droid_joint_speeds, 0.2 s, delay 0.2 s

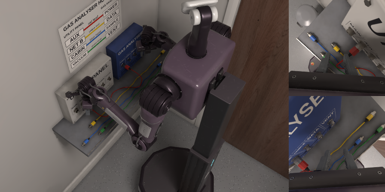R joints 0 7 -2 108 -17 -98 58, 477 -247 148, 19 -15 -97, -63 -78 0, 33. L joints 2 5 -2 107 2 -104 43, 469 248 151, 8 7 -99, 69 -73 0, 33. Torso joints 910. Base. Camera -293 791 1531, 35 -47 -81, -79 -61 1

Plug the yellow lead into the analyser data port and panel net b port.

[0.03, 0.08, 0.03, -0.08, 0.14, -0.04, 0.19, 0.70, 0.05, 0.00, 0.02, -0.08, 0.32, -0.10, 0.08, 0.70, 0.001, 0.000, 0.000, 0.00]
